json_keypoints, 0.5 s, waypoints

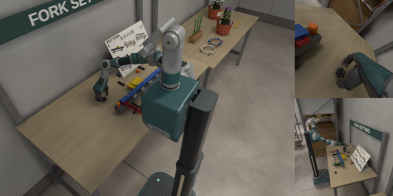R 596 -151 32, 0 0 -100, -1 100 0, 51, tips 14 14 124, 24 80 125, 6 80 125, -10 41 66, -22 39 59. Base. Camera -218 601 1074, 38 -61 -70, -85 -53 0
{"arm": {"points": [596.5, -151.4, 152.1, 596.6, -187.1, 32.2, 595.6, -115.9, 32.1], "thumb": [14.5, 13.9, 124.4], "index": [23.5, 80.0, 125.3], "middle": [6.4, 80.2, 125.1], "ring": [-9.7, 40.5, 65.8], "little": [-21.7, 39.1, 59.2]}, "base": [0.0, 0.0, 0.000]}

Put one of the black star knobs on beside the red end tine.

{"arm": {"points": [596.0, -151.6, 139.0, 596.6, -185.9, 19.2, 595.5, -118.2, 18.9], "thumb": [15.5, 16.9, 124.4], "index": [23.5, 77.1, 125.3], "middle": [6.3, 77.2, 125.1], "ring": [-9.8, 40.6, 65.1], "little": [-21.4, 39.2, 58.8]}, "base": [-0.1, 0.0, -0.001]}
